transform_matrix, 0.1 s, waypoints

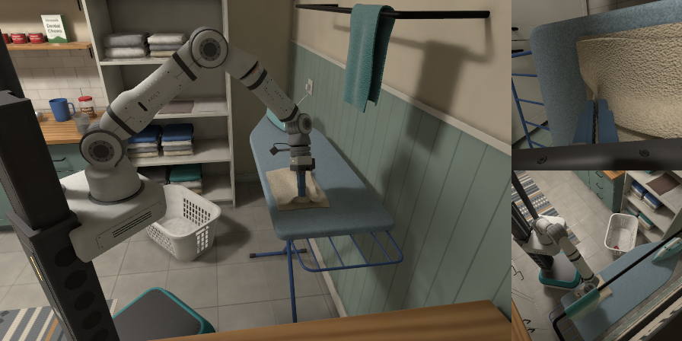R 447 -442 920, -34 -32 -89, 63 63 -46, 3. Camera -325 -847 1481, 69 53 -48, 61 -79 0
matrix: -0.704 0.627 -0.335 0.447 0.711 0.628 -0.317 -0.442 0.012 -0.461 -0.887 0.920; gripper: 0.003

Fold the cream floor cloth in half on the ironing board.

matrix: -0.704 0.670 -0.233 0.445 0.710 0.668 -0.224 -0.445 0.006 -0.323 -0.946 0.919; gripper: 0.006
